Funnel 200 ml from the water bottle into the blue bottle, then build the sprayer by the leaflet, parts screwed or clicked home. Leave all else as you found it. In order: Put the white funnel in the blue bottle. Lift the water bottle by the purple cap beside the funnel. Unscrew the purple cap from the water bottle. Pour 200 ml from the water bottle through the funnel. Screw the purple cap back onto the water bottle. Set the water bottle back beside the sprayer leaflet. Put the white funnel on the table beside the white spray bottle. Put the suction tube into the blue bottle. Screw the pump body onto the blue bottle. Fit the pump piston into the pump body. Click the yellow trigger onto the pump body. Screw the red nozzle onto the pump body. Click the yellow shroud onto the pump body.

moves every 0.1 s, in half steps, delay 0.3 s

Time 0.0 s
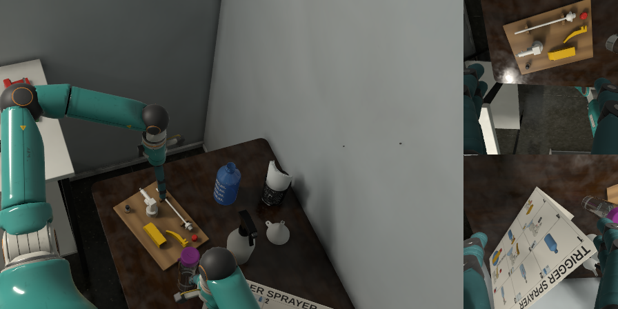C554 R528821372500600500461500592126t500425646i512574647m488574647e559782307 L488837471500600500539500408126t500575645i512426647m488426647e416762462

hold
B500501501
B501504502
B503509505
B505513507
B506517509
B507521512
B508524514
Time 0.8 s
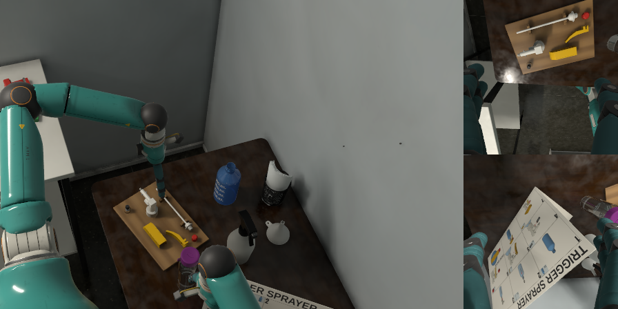C554 R527821376500600500460500592126t500425646i512574647m488574647e559782313 L487837474500600500540500408126t500575645i512426647m488426647e414762465

B509527515
B510530517
B510533518
B511535519
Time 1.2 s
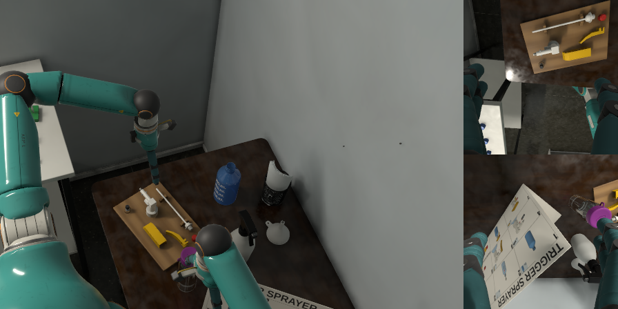C554 R524821389500600500457500590126t500425646i512574647m488574647e558782328 L480837485500600500543500410126t500575645i512426647m488426647e407762474

B511536520
B512537521
B512537521
B512537521
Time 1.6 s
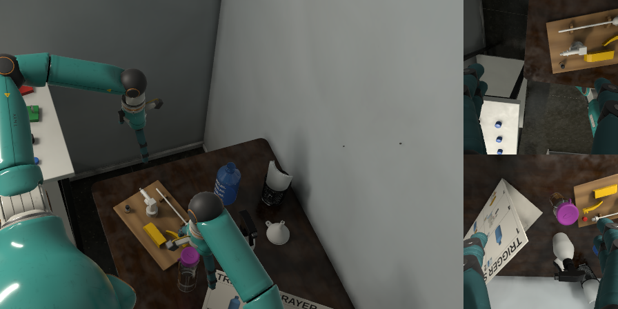C554 R519821409500600500452500588126t500425646i512574647m488574647e556782350 L470837503500600500548500412126t500575645i512426647m488426647e397762488

B512537521
B512536520
B511535519
B510533518
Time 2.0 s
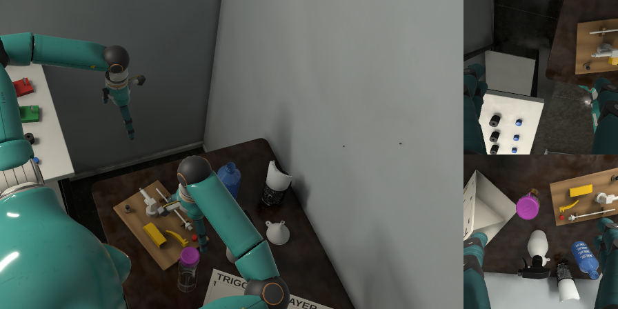C554 R512821430500600500446500584126t500425646i512574647m488574647e553782375 L456837521500600500554500416126t500575645i512426647m488426647e385762501

B510530517
B509527516
B508524514
B507521512
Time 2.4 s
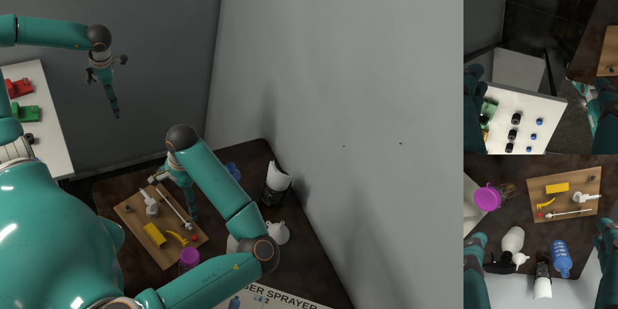C554 R504821450500600500441500581126t500425646i512574647m488574647e549782396 L443837537500600500559500419126t500575645i512426647m488426647e374762513

B505517509
B504513507
B503509505
B502505503
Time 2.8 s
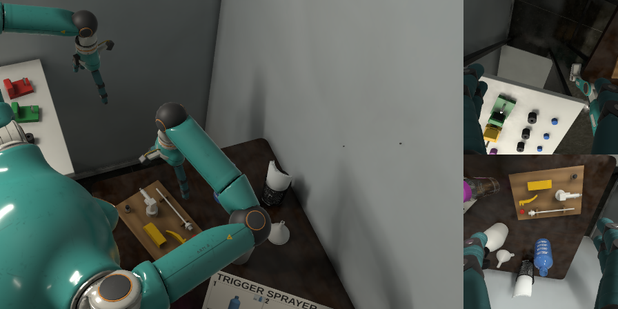C554 R498821463500600500438500578126t500425646i512574647m488574647e545782410 L434837548500600500562500422126t500575645i512426647m488426647e366762520

hold
hold
hold
hold
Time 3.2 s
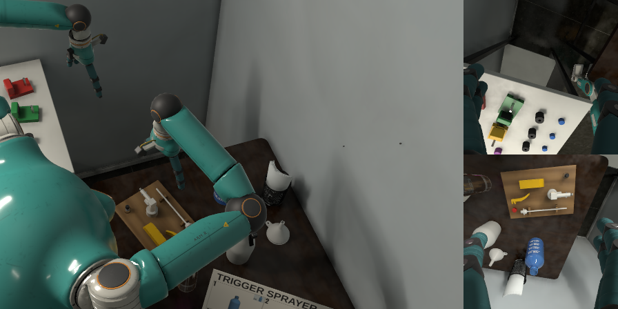C554 R496821467500600500437500578126t500425646i512574647m488574647e544782413 L431837551500600500563500422126t500575645i512426647m488426647e364762522

hold
R545512498500486500500t500504500i500496500m500496500e523480468 L507492494
R591524495500474500500t500512500i500488500m500488500e541466439 L511482485
R612530497500470500500e540484435 L514478482
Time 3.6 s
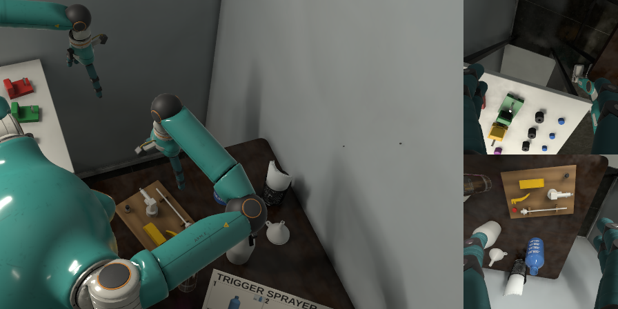C554 R496821467500600500437500578126t500425646i512574647m488574647e544782413 L431837551500600500563500422126t500575645i512426647m488426647e364762522

R608532497500470500500t500510499i500490499m500490499e530508446 L514476482
R606536498500470500500t500507500i500489500m500489500e526520451 L513482485
R606538498500472500500t500506500i500489500m500489500e523520456 L511482487
R608544495500474500500t500506500i500488500m500488500 L511484487
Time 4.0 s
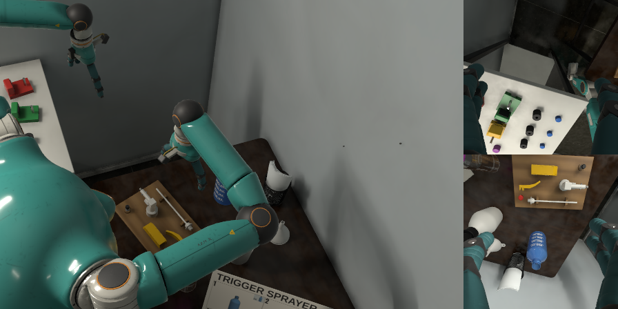C554 R515826466500600500424500565109t500436646i512562647m488562647e552779401 L433833548500600500563500422126t500575645i512426647m488426647e364764522

R607544494500474500500t500506500i500489500m500489500 L513482487
R605546494501474498500t500507500i500488500m500488500 L509484488
R601554495501474498500t500508500i500488500m500488500 L508486490
R600560495500474500500t500509500i500488500m500488500 L508488490
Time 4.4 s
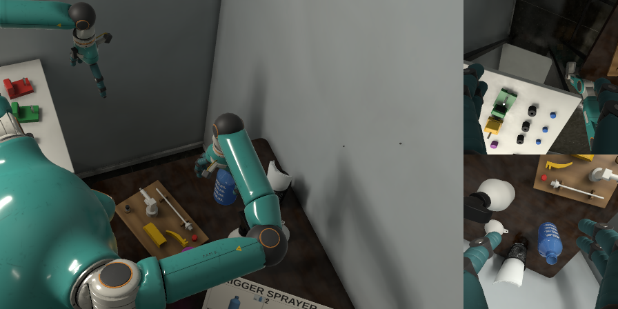C554 R538835465499600500412500547087t500445646i512548647m488548647e556784392 L436829545500600500563500422126t500575645i512426647m488426647e364767524

R598564496500474500500t500509500i500488500m500488500 L508488490
R594568497501474498500t500509500i500489500m500489500 L508490492
R590572498501474498500t500510500i500495500m500495500 L506490492
R588574500500474498500t500512500i500495500m500495500 L506490492
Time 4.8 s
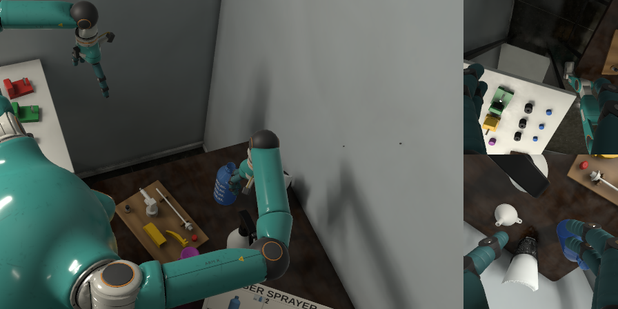C554 R561847464499600500404499529063t500454646i512534647m488534647e556790389 L438826542500600500563500422126t500575645i512426647m488426647e365769525

R582570499500474498500t500512500 L506492492
R549542499501484498500t500503499i500496499m500496499 L503496495
R516514500t500512496i500489497m500489497
Rt500504499i500498499m500498499
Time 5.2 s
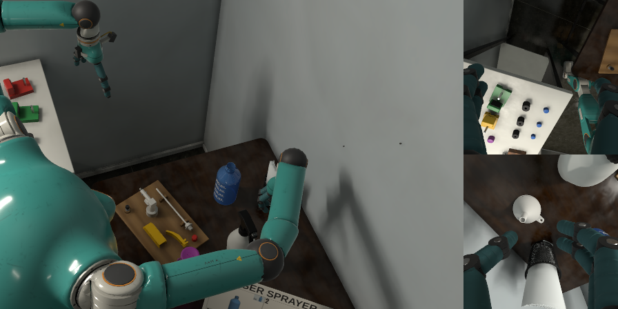C554 R581863462499600499401499510042t500467646i512526647m488526647e553797395 L439824540500600500563500422126t500575645i512426647m488426647e366771526

Rt500511498i500494499m500494499 L500500500
Rt500499502i500505502m500505502
R500504502t500500501i500503501m500503501
R500520502t500498502i500503501m500503501
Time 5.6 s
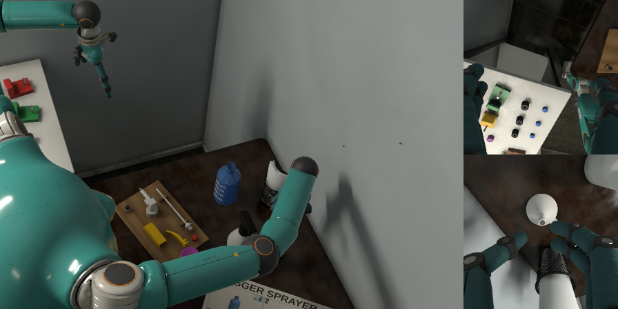C554 R585867462500600500400500506026t500476644i512519645m488519645e553798396 L439823540500600500563500422126t500575645i512426647m488426647e366771526

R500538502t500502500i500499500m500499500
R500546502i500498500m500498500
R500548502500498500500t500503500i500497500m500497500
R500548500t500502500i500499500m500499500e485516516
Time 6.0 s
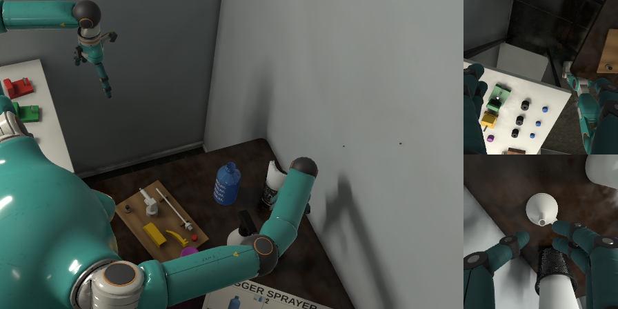C554 R585870463500600500400500506028t500477645i512522646m488522646e552800397 L439823540500600500563500422126t500575645i512426647m488426647e366771526

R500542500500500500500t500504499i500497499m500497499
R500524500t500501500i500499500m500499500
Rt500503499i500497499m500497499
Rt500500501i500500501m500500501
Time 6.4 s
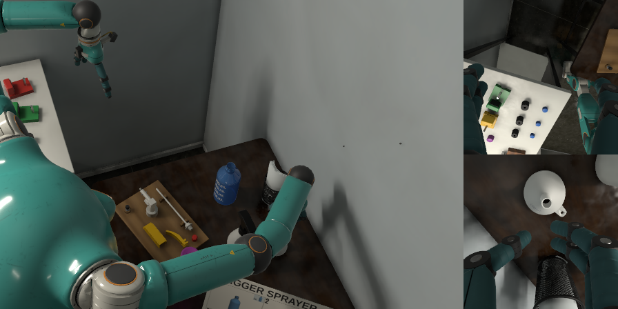C554 R585880463500600500400500505022t500480645i512519646m488519646e549804400 L440823540500600500563500422126t500575645i512426647m488426647e366771526

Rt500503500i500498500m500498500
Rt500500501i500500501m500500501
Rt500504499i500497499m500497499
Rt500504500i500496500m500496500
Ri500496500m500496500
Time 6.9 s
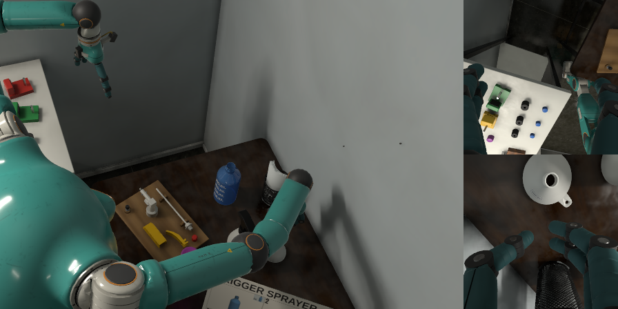C554 R585882463500600500400500505017t500483645i512517646m488517646e548805401 L440823540500600500563500422126t500575645i512426647m488426647e366771526

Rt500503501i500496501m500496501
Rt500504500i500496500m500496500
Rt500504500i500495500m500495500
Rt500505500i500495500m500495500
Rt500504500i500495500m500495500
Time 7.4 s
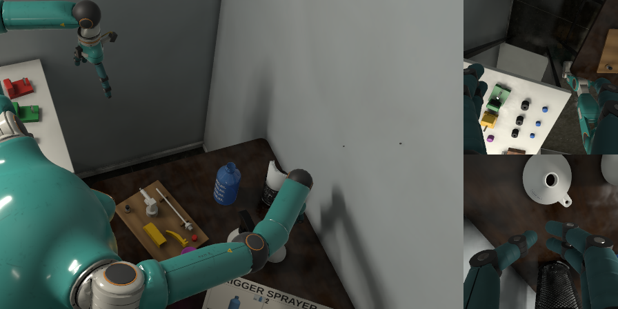C554 R585882463500600500400500505008t500488645i512513647m488513647e548805401 L440823540500600500563500422126t500575645i512426647m488426647e366771526

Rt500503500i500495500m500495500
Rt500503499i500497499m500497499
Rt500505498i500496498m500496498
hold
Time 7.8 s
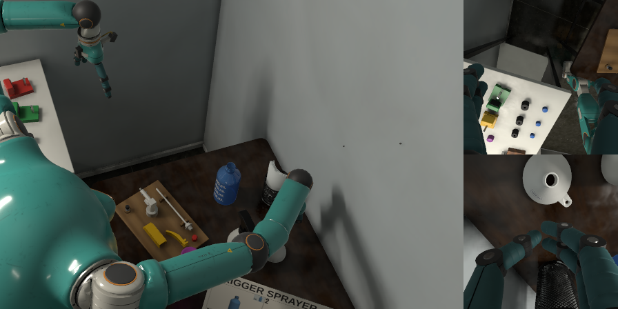C554 R585882463500600500400500505000t500493645i512507647m488507647e548805401 L440823540500600500563500422126t500575645i512426647m488426647e366771526

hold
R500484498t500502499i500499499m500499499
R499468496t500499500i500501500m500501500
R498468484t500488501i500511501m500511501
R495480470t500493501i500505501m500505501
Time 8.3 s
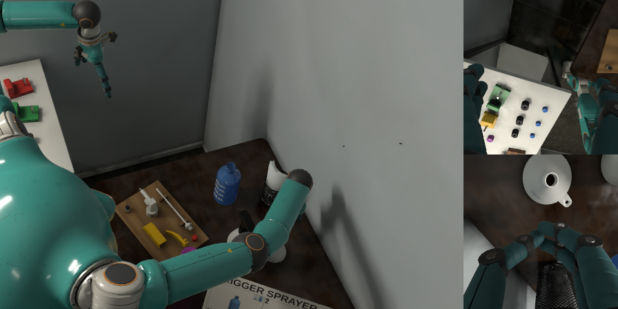C554 R585882463500600500400500505000t500495645i512505646m488505646e549805400 L440823540500600500563500422126t500575645i512426647m488426647e366771526

R492490459500498502500t500488501i500511501m500511501
R491496453500496502500t500496500i500504500m500504500
R491500451t500492500i500509500m500509500
R492500455500498500500
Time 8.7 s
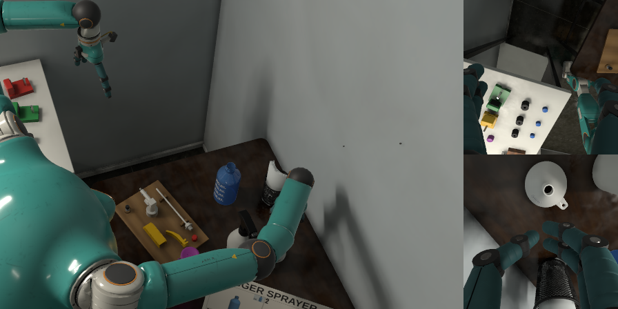C554 R584876458500600500400500505007t500487646i512511647m488511647e554802390 L440823540500600500563500422126t500575645i512426647m488426647e366771526

R496500472
Rt500498500
R500500500
hold
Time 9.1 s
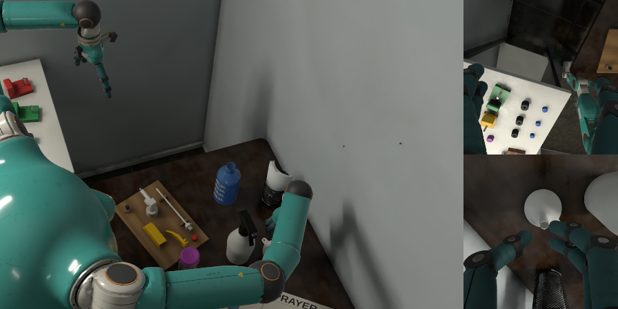C554 R582876448500600500400500503024t500479646i512520647m488520647e557801379 L440823540500600500563500422126t500575645i512426647m488426647e366771526

R500500500t500501500i500499500m500499500
R500512500i500498500m500498500
R500524502t500503500i500497500m500497500
R500530500t500504499i500497499m500497499
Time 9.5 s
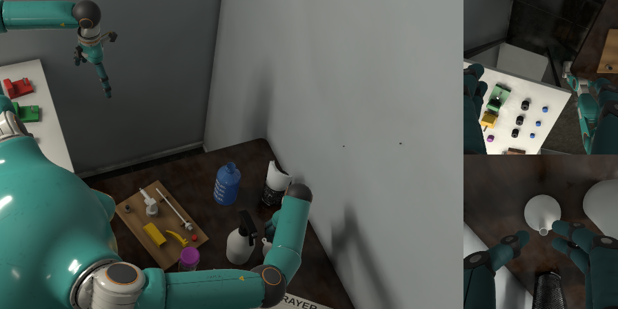C554 R582876448500600500400500503026t500478646i512521647m488521647e557801379 L439823540500600500563500422126t500575645i512426647m488426647e366771526

R501526498t500501500i500499500m500499500
R501516498i500499500m500499500
hold
hold
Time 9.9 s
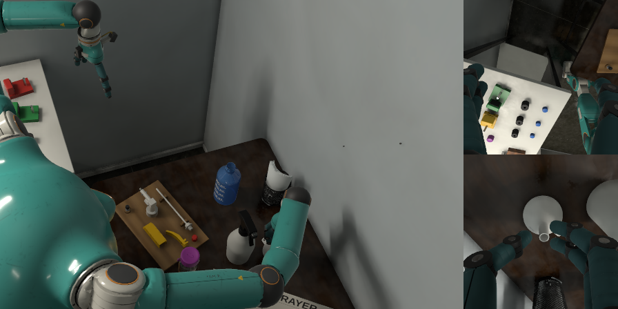C554 R583882448500600500400500503020t500481645i512518646m488518646e556804380 L440823540500600500563500422126t500575645i512426647m488426647e366771526

Rt500505500i500496500m500496500
Ri500495500m500495500
Rt500506500i500495500m500495500
Rt500505500i500495500m500495500
Rt500505500i500495500m500495500
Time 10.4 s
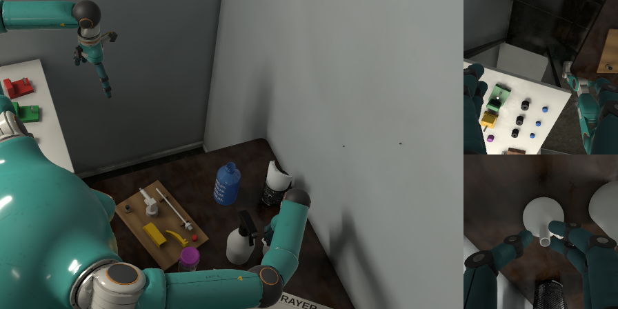C554 R583882448500600500400500503014t500484646i512515647m488515647e556805380 L440823540500600500563500422126t500575645i512426647m488426647e366771526

Rt500505500i500495500m500495500
Rt500506500i500495500m500495500
Rt500500499i500500499m500494500
Rt500504498i500497499m500497499
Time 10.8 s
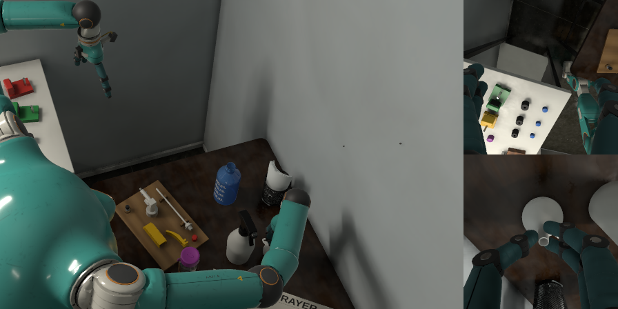C554 R583882448500600500400500503004t500489646i512510647m488510647e556805380 L440823540500600500563500422126t500575645i512426647m488426647e366771526

Rt500506497i500495498m500496498
Rt500507497
hold
hold
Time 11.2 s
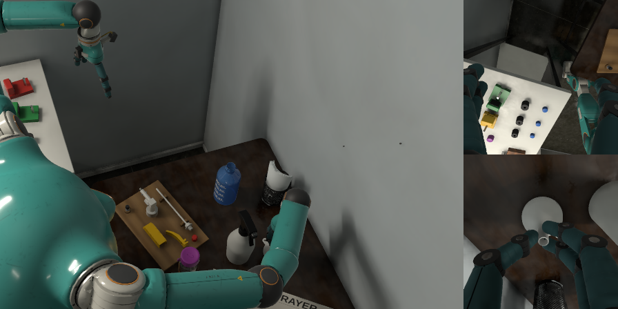C554 R583882448500600500400500503002t500490646i512509647m488508647e556805380 L440823540500600500563500422126t500575645i512426647m488426647e366771526

R496456507504504507500t500507498i500495498m500496498 L519494492494502493500t500498501i500502501m500502501
R490412519509510514500m500495498 L539486483488504484500t500494502i500504502m500504502
R486398530515516521500e511458495 L561478471480504474500t500495500i500505500m500505500
R481410535517522531500t500506497e506468501 L581476459473506465500t500493499i500508499m500508499
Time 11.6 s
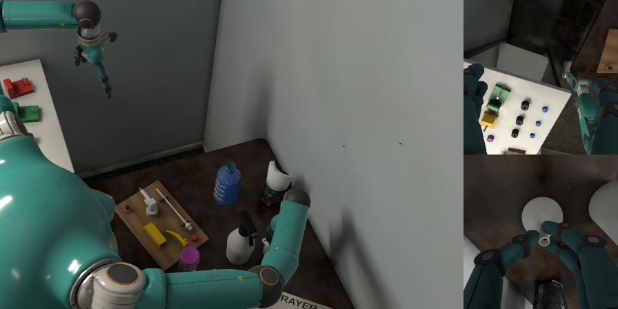C554 R582879448498600501400497504001t500491645i512509647m488509647e556803380 L441823539502600498563497422126t500575646i512426647m488426647e367773526

R478412540521522538500 L592474454470508460500t500499500i500499500m500499500
R475412541524522542500 L594472455470508458500t500497501i500501501m500501501
R470412538525520544500 L594472455470506458500t500498499i500503499m500503499
R465414535525518547500 L594474455469506456500t500494499i500509499m500509499
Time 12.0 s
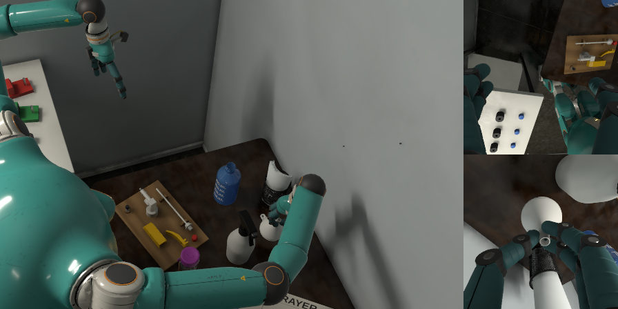C554 R578857456478596517405475517000t500491646i512509647m488509647e558796379 L458818530525595479555469422118t500568646i512433647m488433647e373783530

R461414536526516549500 L597476457469504454500t500496499i500508499m500508499
R459416534526516551500 L599476457466504452500t500494499i500503499m500503499
R454416533525514556500e497514497 L598478455466504452500t500499500i500504500m500504500
R450418532526512560500 L598480455468504452500t500499500i500503500m500503500
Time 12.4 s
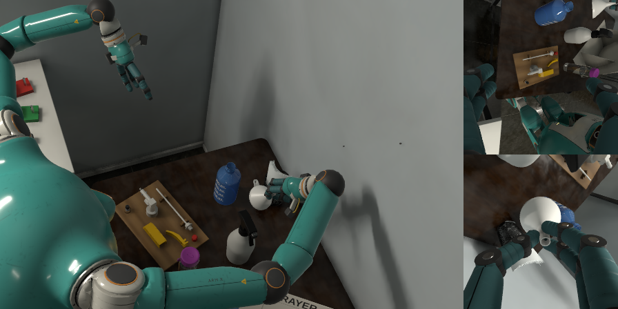C554 R570838465451578539422441521000t500491645i512509647m488509647e558797379 L480811520552574457536436432106t500563646i512440647m488440647e382797533

R445416529527512562500 L596480455470502451500t500498500i500503500m500503500
R442420526528510565500 L597480457468502450500t500496500i500502500m500502500
R438420525526508568500 L597478457467502448500t500499500
R440426524525506564500e471582500 L591480458470502451500t500496501i500505501m500505501
